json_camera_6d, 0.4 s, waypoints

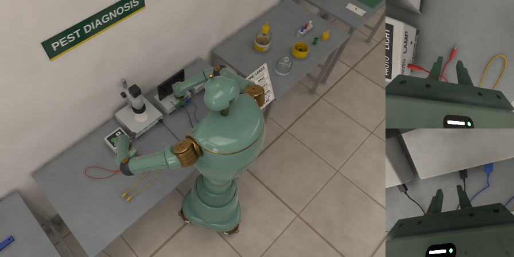R -96 -156 2153, -7 45 89, 73 -58 35, 34. L -379 156 1999, 14 37 92, 74 57 -35, 34. Base. Camera 1854, 0 -52 -85
{"right": {"position": [-0.096, -0.156, 2.153], "rotation": [-0.678, -0.677, 0.286, 0.731, -0.584, 0.353], "gripper": 0.034}, "left": {"position": [-0.379, 0.156, 1.999], "rotation": [0.655, -0.729, 0.197, 0.742, 0.573, -0.349], "gripper": 0.034}, "base": [0.000, 0.000, 0.000]}

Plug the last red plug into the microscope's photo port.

{"right": {"position": [-0.096, -0.156, 2.153], "rotation": [-0.678, -0.677, 0.286, 0.731, -0.583, 0.353], "gripper": 0.034}, "left": {"position": [-0.370, 0.160, 2.000], "rotation": [0.767, -0.627, 0.135, 0.620, 0.671, -0.407], "gripper": 0.029}, "base": [0.000, 0.000, 0.000]}
